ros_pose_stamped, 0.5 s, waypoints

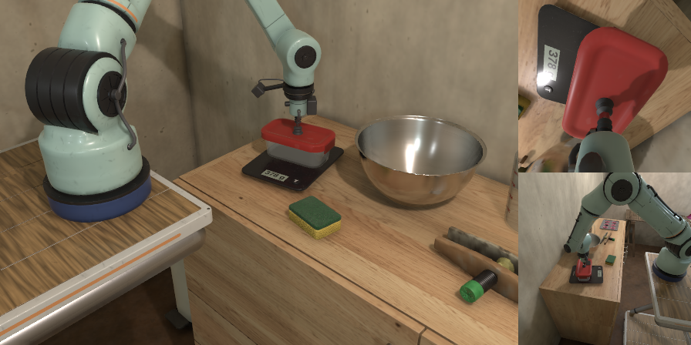R 757 -62 78, 0 0 -100, 68 73 0, 40. Camera -47 -787 629, 58 63 -52, 72 -70 -3
pose: {position: {x: 0.7570, y: -0.0620, z: 0.0783}, orientation: {x: -0.366, y: -0.931, z: -0.001, w: 0.000}}
gripper: {position: 0.0400}

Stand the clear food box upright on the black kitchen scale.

pose: {position: {x: 0.7421, y: -0.0741, z: 0.1041}, orientation: {x: -0.365, y: -0.931, z: -0.001, w: 0.000}}
